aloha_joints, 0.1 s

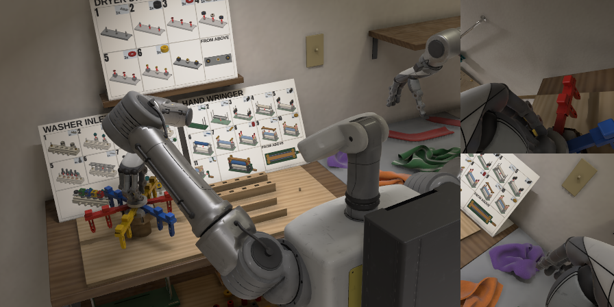R joints 154 118 -122 98 -82 85 -172, 460 -513 250, 0 0 -100, 100 0 0, 104, tips 9 -10 133, 25 112 135, 7 113 135, -11 113 131. L joints 126 48 -125 87 125 -103 165, 630 297 142, 0 0 -100, 56 -83 0, 23, tips 15 -32 134, 25 -71 136, 6 -70 135, -11 -64 132. Torso joints 540. Base. Camera -627 596 826, 82 -39 -42, -46 -89 -8
[2.206, 0.836, -2.178, 1.524, 2.188, -1.802, 2.879, 0.22, 0.015, -0.032, 0.134, 0.025, -0.071, 0.136, 0.006, -0.070, 0.135, -0.011, -0.064, 0.132, 2.695, 2.059, -2.135, 1.703, -1.429, 1.476, -3.009, 1.00, 0.009, -0.010, 0.133, 0.025, 0.112, 0.135, 0.007, 0.113, 0.135, -0.011, 0.113, 0.131, 0.540, 0.000, 0.000, 0.000]

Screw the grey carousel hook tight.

[2.212, 0.848, -2.173, 1.558, 2.154, -1.787, 2.845, 0.06, 0.017, -0.053, 0.127, 0.023, -0.056, 0.131, 0.006, -0.063, 0.133, -0.011, -0.064, 0.132, 2.695, 2.059, -2.135, 1.703, -1.430, 1.477, -3.009, 1.00, 0.009, -0.010, 0.133, 0.025, 0.112, 0.135, 0.007, 0.113, 0.135, -0.011, 0.113, 0.131, 0.540, 0.000, 0.000, 0.000]
